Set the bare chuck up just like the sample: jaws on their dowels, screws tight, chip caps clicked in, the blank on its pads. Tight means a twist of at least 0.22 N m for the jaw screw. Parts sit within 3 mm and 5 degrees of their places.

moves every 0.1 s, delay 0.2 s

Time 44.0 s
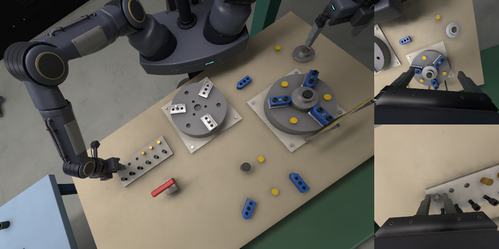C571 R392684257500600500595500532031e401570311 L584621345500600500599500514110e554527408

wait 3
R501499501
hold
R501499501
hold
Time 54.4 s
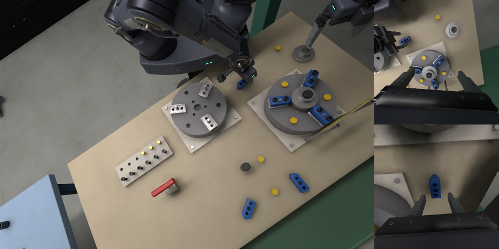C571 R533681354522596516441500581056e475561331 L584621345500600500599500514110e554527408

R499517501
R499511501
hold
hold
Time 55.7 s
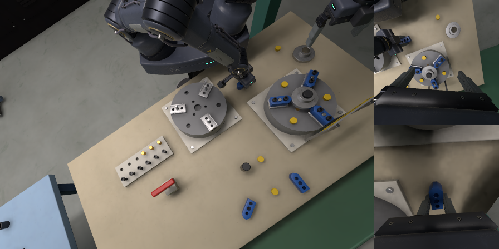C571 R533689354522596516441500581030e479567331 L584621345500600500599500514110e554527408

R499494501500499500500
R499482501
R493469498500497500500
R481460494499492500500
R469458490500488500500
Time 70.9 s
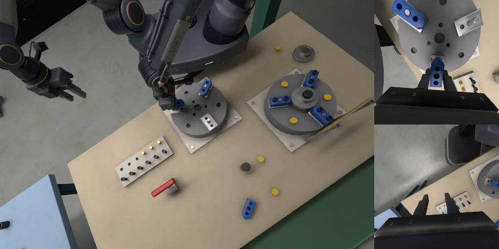C571 R381621316500600501599499514041e399526383 L459659319500600500506500400030e506543346

hold
hold
L501499500
hold
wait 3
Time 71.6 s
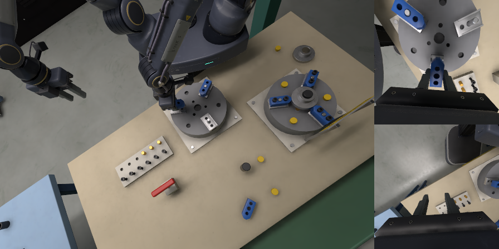C571 R381621316500600501599499514041e399526383 L459659319500600500507500400030e506543346

L501500502
L501501502
L501503501
L501504501
L501504501
L501504501
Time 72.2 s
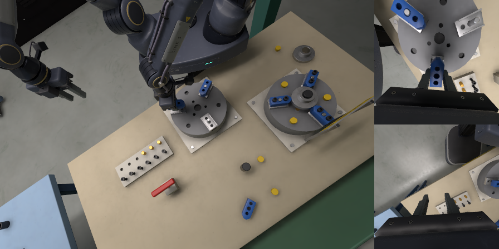C571 R381621316500600501599499514041e399526383 L459660319500600500507500400030e505543345

L501504501
L501505501
L501504501
L501504501
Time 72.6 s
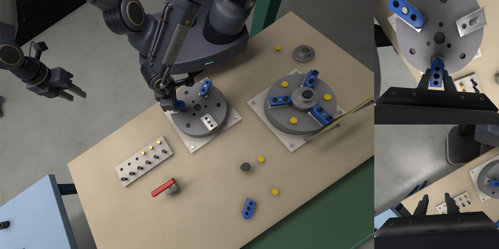C571 R381621316500600501599499514041e399526383 L459662319500600500507500400030e504544344

L500504501
L500504501
L501504501
L501504501
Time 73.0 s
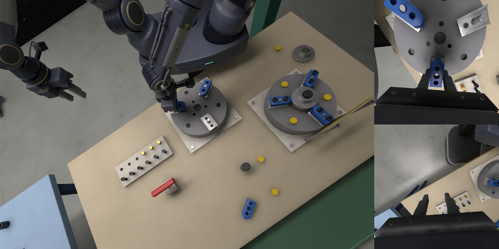C571 R381621316500600501599499514041e399526383 L459664319500600500507500400030e504545344

L501505501
L501504501
L501504501
L501503501
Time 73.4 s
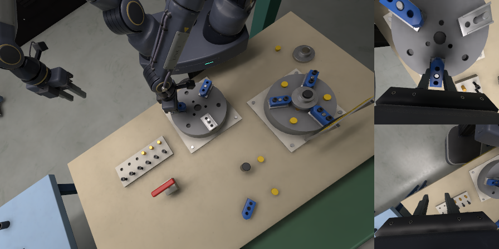C571 R381621316500600501599499514041e399526383 L459666319500600500507500400030e503546343

L500502501
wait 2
L501499501
hold
L501499501
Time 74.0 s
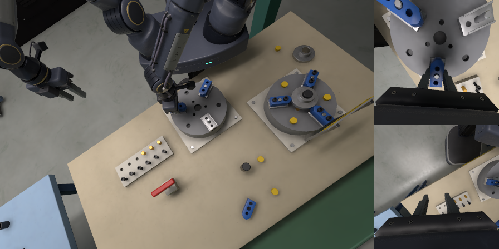C571 R381621316500600501599499514041e399526383 L459667319500600500507500400030e502547342

hold
L501499501500500500511
hold
hold
hold
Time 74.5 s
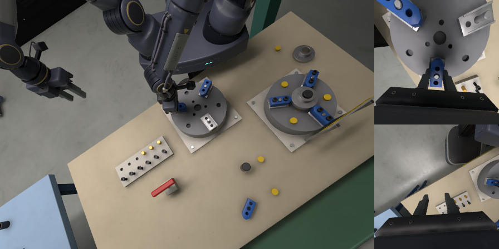C571 R381621316500600501599499514041e399526383 L459667319500600500507500400030e502547342

L500498501
L500488501
L501477500
L507471493498496501500
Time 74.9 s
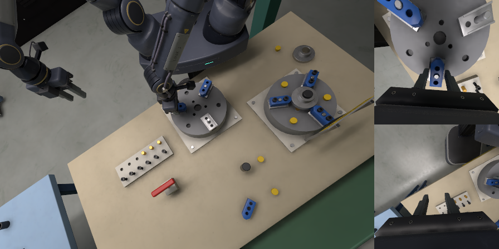C571 R381621316501600501599499514041e399526383 L459665319500600500507500400041e503546343

L514472483496492502515
L523486469495488503500
L530500458494486503500
L534509453494486504500
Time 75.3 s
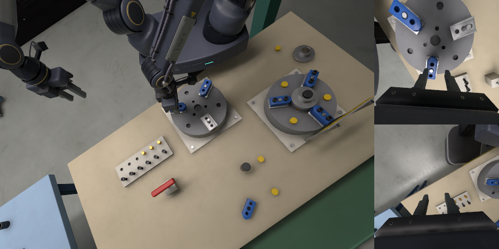C571 R381621316501600501599499514041e399526383 L464655311497600495517496401047e510541346

L535511452494485505500
L535511452494485505500
L535511453494485505500
L533511454494486505500
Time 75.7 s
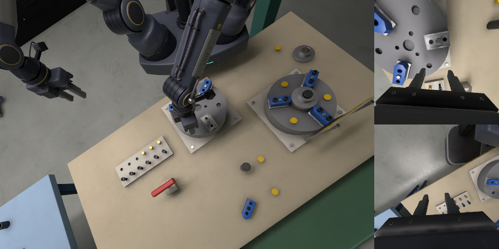C571 R381621316500600501599499514041e399526383 L478660291493599486538490408056e517545340

L534511454494486506500
L534511454495486506500
L534511453495486507500
L533511453495486507500
